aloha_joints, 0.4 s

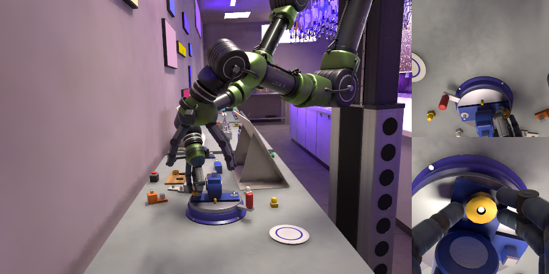R joints -25 30 44 42 -66 94, 565 77 74, 0 0 -100, 11 -99 0, 31, tips 0 -24 145, 12 23 147, -12 23 147. L joints 16 16 93 28 -80 136, 600 320 233, 0 0 -100, 86 -50 0, 126, tips 0 75 145, 12 -74 147, -12 -74 147. Torso joints 842. Base. Camera 743 989 415, -23 -96 -18, -97 24 -4
[0.286, 0.278, 1.622, 0.494, -1.398, 2.368, 1.00, 0.000, 0.075, 0.145, 0.012, -0.074, 0.147, -0.012, -0.074, 0.147, -0.435, 0.523, 0.772, 0.725, -1.149, 1.635, 0.24, 0.000, -0.024, 0.145, 0.012, 0.023, 0.147, -0.012, 0.023, 0.147, 0.842, 0.000, 0.000, 0.000]

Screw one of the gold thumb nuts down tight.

[0.286, 0.277, 1.623, 0.494, -1.399, 2.368, 1.00, 0.000, 0.075, 0.145, 0.012, -0.074, 0.147, -0.012, -0.074, 0.147, -0.431, 0.601, 0.642, 0.733, -1.254, 1.429, 0.24, 0.000, -0.025, 0.145, 0.012, 0.023, 0.147, -0.012, 0.023, 0.147, 0.842, 0.000, 0.000, 0.000]
